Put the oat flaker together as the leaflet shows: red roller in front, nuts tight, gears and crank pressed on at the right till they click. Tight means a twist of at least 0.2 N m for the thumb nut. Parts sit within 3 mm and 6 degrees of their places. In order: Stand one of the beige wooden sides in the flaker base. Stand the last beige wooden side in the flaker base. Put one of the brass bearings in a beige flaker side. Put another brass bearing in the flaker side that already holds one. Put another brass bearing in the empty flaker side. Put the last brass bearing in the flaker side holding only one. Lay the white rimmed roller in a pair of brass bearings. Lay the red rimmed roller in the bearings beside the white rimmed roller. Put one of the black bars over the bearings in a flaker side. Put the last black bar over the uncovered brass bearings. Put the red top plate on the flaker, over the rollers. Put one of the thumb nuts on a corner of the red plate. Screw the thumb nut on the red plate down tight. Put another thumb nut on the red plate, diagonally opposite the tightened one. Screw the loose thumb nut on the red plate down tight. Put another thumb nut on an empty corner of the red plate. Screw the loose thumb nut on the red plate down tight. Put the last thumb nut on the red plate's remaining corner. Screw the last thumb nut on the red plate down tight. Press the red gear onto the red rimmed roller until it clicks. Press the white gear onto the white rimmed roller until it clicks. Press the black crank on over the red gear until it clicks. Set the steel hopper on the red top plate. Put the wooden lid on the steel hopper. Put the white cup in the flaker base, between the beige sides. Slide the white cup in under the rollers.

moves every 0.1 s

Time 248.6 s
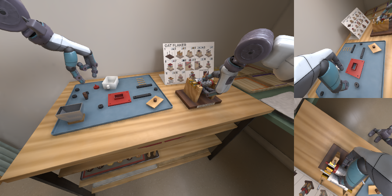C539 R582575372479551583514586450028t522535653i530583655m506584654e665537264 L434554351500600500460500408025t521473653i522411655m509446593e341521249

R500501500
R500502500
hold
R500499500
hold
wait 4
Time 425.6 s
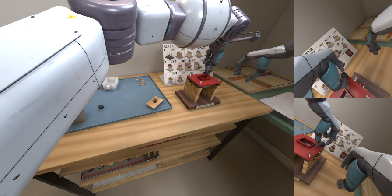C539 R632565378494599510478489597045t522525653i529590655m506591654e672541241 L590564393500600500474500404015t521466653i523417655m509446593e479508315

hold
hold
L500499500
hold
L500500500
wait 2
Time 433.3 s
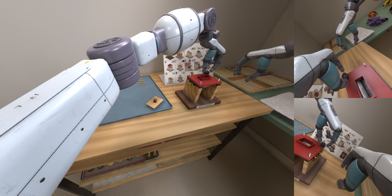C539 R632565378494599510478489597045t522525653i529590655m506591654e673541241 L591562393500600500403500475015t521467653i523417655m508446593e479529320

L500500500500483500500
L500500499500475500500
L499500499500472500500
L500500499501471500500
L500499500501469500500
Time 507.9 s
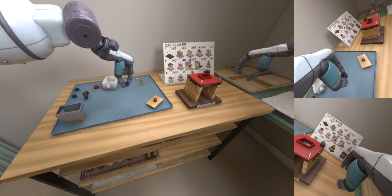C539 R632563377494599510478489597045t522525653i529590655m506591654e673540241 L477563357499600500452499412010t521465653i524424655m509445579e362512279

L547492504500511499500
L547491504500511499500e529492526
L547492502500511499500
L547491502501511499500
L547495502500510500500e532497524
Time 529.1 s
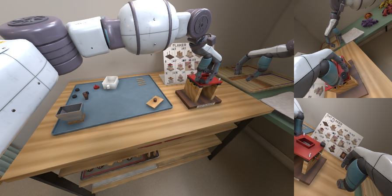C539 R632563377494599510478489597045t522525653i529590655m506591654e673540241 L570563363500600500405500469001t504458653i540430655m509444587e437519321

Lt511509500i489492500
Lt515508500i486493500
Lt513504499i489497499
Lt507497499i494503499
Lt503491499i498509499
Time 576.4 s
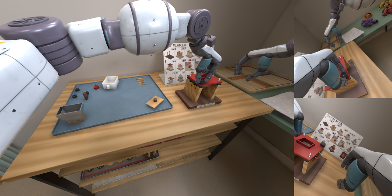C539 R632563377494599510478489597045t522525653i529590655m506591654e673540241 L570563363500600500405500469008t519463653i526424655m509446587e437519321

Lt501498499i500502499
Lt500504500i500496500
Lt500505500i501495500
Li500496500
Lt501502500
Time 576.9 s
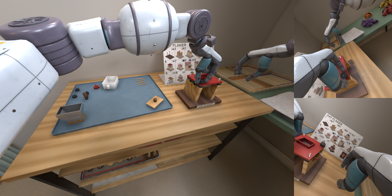C539 R632563377494599510478489597045t522525653i529590655m506591654e673540241 L570563363500600500405500469016t519468653i525419654m509446587e437519321

Lt502501500i499499500
Li498499500
Lt499500500i500499500m500500501
Lt500499500i498498500m500500504
Lt501499500m500500506
Li498498500
Lt501500500
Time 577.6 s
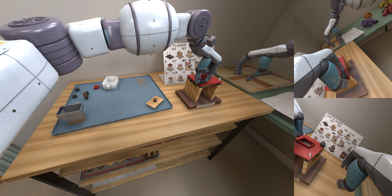C539 R632563377494599510478489597045t522525653i529590655m506591654e673540241 L570564363500600500405500469017t521468653i523416654m509446593e437519321

L500499501t501498500i500500501
Lt500494500i500504500
hold
Lt500500499i501506500
Lt500501499
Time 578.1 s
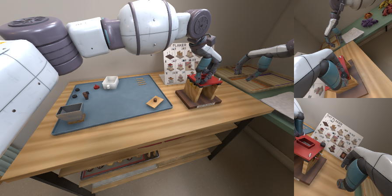C539 R632563377494599510478489597045t522525653i529590655m506591654e673540241 L570563363500600500405500469012t521466653i523421655m509446593e437519321

Li500504500
Lt500495500i500504499m500500499
Lt501483496i502514495m500500497
Lt503475493i504521492m500501496
Lm500501496
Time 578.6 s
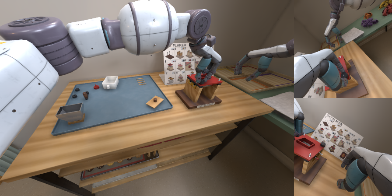C539 R632563377494599510478489597045t522525653i529590655m506591654e673540241 L570563363500600500405500469009t521464653i524424654m509446590e437519321

Lt503476493i504521493m500500496
Lm500500496
Lm500500496
Lt504482495i501516495m500500496
Lt504486496i500512496m500500496
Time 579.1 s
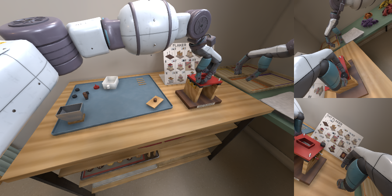C539 R632563377494599510478489597045t522525653i529590655m506591654e673540241 L570563363500600500405500469008t520464653i525424655m509446584e437519321

Lm500500496
L500500500500502500500m500500496
L500500500500504500500
L500500500500506500500t505486497m500498498
L500499499500506500500
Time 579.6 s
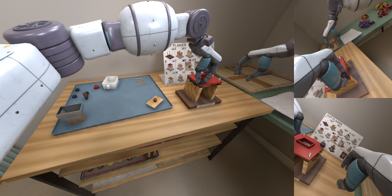C539 R632563377494599510478489597045t522525653i529590655m506591654e673540241 L570563363501600500403501475010t521465653i524424655m509445579e437521321

L501499499500505501500
L501499499500505501500
L501499499500505500500
L501500499500506500500t503482495i503515495
L501500499500506500500t503479494i503518494
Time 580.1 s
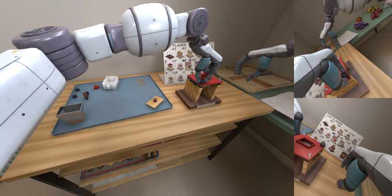C539 R632563377494599510478489597045t522525653i529590655m506591654e673540241 L570563363500600500401500485010t522465653i524424654m509444579e439523322

L500500499500506500500t503476492i504521492
L500500500500505500500t504473491i504524491
L500500500499505500500t504471490i504527489
L500500500500505500500t505469489i504528488e504501501
L500500500500505500500t505472490i505526490
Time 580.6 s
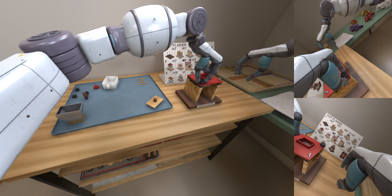C539 R632563377494599510478489597045t522525653i529590655m506591654e673540241 L570563363500600500400500493009t521464653i524424654m509444579e440526322

L500499500500506500500t504478493i503519493m500500499
L500499500500506500500t504486496i502513496m500499498
L500500499500505500500t503487497i501512497m500500499
L500500499500505500500
L501500499500506500500i502513496m500500501
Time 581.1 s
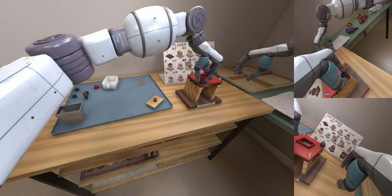C539 R632563377494599510478489597045t522525653i529590655m506591654e673540241 L570563363501600500400501504010t522464653i523423655m509444577e442527323

L501500499500506501500
L501500499500505501500t502484496i502514495
L500500500500505500500t503481494i503517494
L500500500499505500500t503477493i503519493
L500499499499505500500t503478494
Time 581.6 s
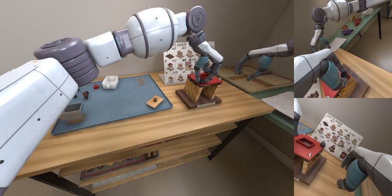C539 R632563377494599510478489597045t522525653i529590655m506591654e673540241 L570563363500600500401500514010t522464653i524424654m509444578e445530323

L500499499500506500500t503486496i502512496
L500499500500506500500t503483495i502515495e506498500
L500499500500505500500t503484496
L500499500500505500500t502486497i502512497
L500500500500505500500
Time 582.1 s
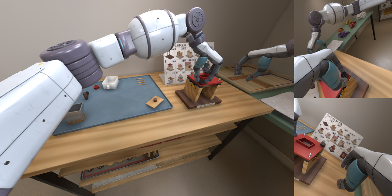C539 R632563377494599510478489597045t522525653i529590655m506591654e673540241 L570563363500600500403501524010t522464653i524423655m509444578e447531324

L500500500500506501500
L500500500500506501500i502513496
L501500500500505500500e504495499
L500500500500505500500t502487496e503491499
L500500500500506500500t502483495i502516495e505491499
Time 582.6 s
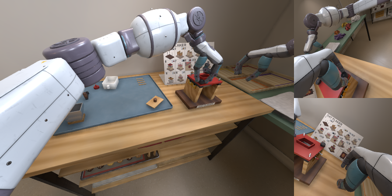C539 R632563377494599510478489597045t522525653i529590655m506591654e673540241 L570563363500600500406500533010t522464653i524423655m509444578e450529323

L500501500500506500500t502487496i502513496
L500500501500505500500t502483495i503516495e505492499
L500501501500505500500t501484495i502515495
L501500500500505501500t501487497i502513496e506492498
L500500500500505501500
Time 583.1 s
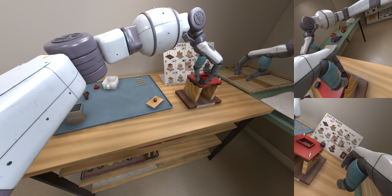C539 R632563377494599510478489597045t522525653i529590655m506591654e673541241 L570563363500600500409500542010t523464653i524424655m509444578e453527323

L500500500500506500500t501483496i502516495
L500501500500506500500t501486496i502512496e505498499
L500501500500505500500
L500500500500505500500t501483495i502516495e506492499
L500500500500506500500t502481495i503519494
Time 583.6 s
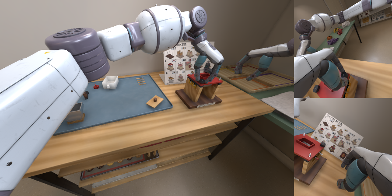C539 R632563377494599510478489597045t522525653i529590655m506591654e673540241 L570562363500600500414500551010t522463653i524423655m509444578e456524322

L500500500500506501500
L500500500500505501500t502485496i503516495e508498499
L500500500500505500500t501487496i502513496
L499500501500505500500
L499500501500506500500
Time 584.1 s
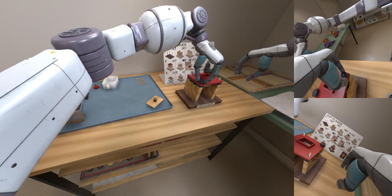C539 R632563377494599510478489597045t522525653i529590655m506591654e673540241 L570563363500600500420500560010t522463653i523423655m509444578e459524322

L500500501500506500500
L500500500500505500500t501486496i502515495
L500500500500505501500t501483495i503519494
L500500501500505501500i503518494
L500500501500506500500t501488497i502514496
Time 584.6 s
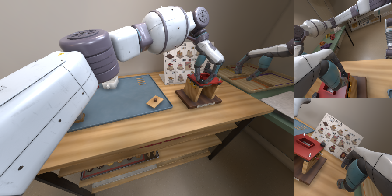C539 R632563377494599510478489597045t522525653i529590655m506591654e673540241 L570563363500600499426500567009t522463653i524423655m509444578e463525322

L500500501501506500500t501486496i502515495
L500500501501505500500t502483495i503518494
L500500501500505501500t502480494i504521493e508496497
L499500501500505501500t502477492i504524491
L500499501500504500500t502474491i505527489
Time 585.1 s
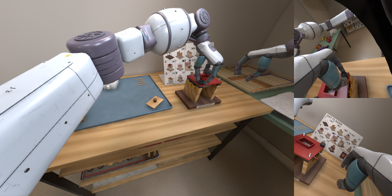C539 R632564377494599510478489597045t522525653i529590655m506591654e672541241 L570564363500600500433500574009t522462652i524423654m509444578e467526322

Lt502472490i505530488
hold
Lt504475492i502527490
L499500501t506473490i500530487
L499500501501502501500t507472490
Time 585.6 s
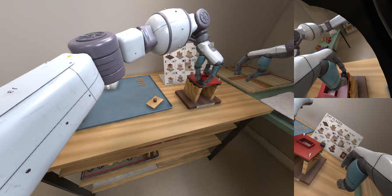C539 R632564377494599510478489597045t522525653i529590655m506591654e673541241 L570564363500600499434501575006t517461652i534425655m509444578e468526322

L499500501501504501500t508472490
L498499500500505500500t512474491
L497499500500505500500t514474491i491527487
L497499500500505500500
L498499500501506500500t516474490i493529486
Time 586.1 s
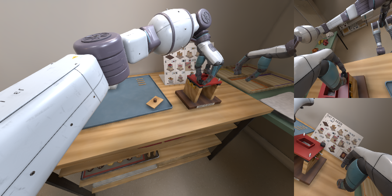C539 R632564377494599510478489597045t522525653i529590655m506591654e673541241 L570564363500600499441501580007t518461652i527424655m509444578e471526321

L499500501501506500500t516473490i500529488
L499500501500505501500
L498500501500505501500
L498500500500505501500
L498500500500505501500
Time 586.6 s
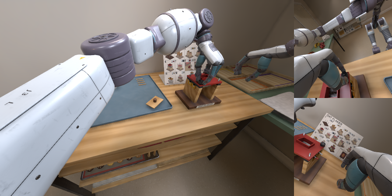C539 R632564377494599510478489597045t522525653i529590655m506591654e672541241 L570564363500600499449501586008t524462653i527423655m509444578e476527320

L498500500501506500500
L498500500501506500500
L497499500500505501500
L498500500500505501500e508494497
L498500500500505501500t505472490
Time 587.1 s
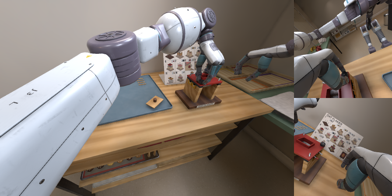C539 R632563377494599510478489597045t522525653i529590655m506591654e672540241 L570563363500600500458500591008t527462653i527423655m509444578e480525319

L498500500500505501500e508493496
L498500500500506500500
L497500500501506500500
L497500500501505501500
L498499500500505501500
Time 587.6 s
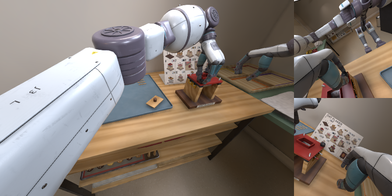C539 R632563377494599510478489597045t522525653i529590655m506591654e672540241 L570563363500600500466500594008t526462653i527423655m509444578e485523317

L498499500500505501500
L497499500500504500500
L497499500
hold
L498499500501500501500
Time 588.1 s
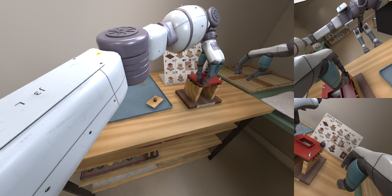C539 R632563377494599510478489597045t522525653i529590655m506591654e672540241 L570563363501600499471501596008t526462653i527423655m509444578e487523316

hold
hold
L499500500500500500500
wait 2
Lt503472490i502530487
Lt502481494i501521492
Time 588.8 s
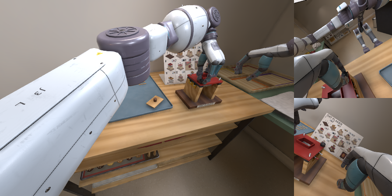C539 R632563377494599510478489597045t522525653i529590655m506591654e673540241 L571563363501600500471500596008t526462653i531424655m509444578e487523316

Lt501496499i496505498
Lt504501500i492498500
Lt504501500i499499500
Lt503501500i499499500
hold
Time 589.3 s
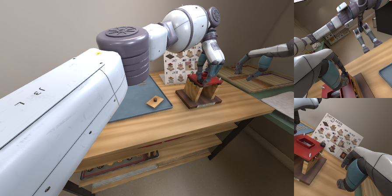C539 R632563377494599510478489597045t522525653i529590655m506591654e673540241 L570563363500600500471500596012t526464653i528421655m509444578e487523317

Lt501504500i499497500
Lt499507500i498493499m500501505
Lt497506500i497493499m500501507
Lt496502500i497496499m500500507
Li498499500m499500508
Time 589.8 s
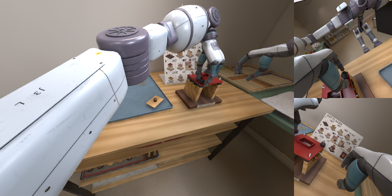C539 R632563377494599510478489597045t522525653i529590655m506591654e673540241 L570563363500600500471500596021t524470653i524414654m509445584e487523317

Lt498499500m499500507
Lm500501506
Li499501500m500500502
Lt499500500m500501502
Lm500500501
L499500501500498500500
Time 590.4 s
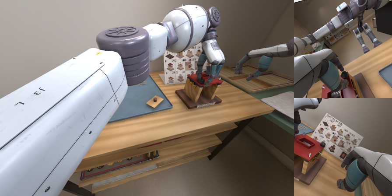C539 R632563377494599510478489597045t522525653i529590655m506591654e673540241 L570563363500600500471500596019t521470653i522414655m509446593e487523317

L498500502500495500500
L498500501500491500500
L499501500500488500500
L499500500500485500500
L500500500500483500500
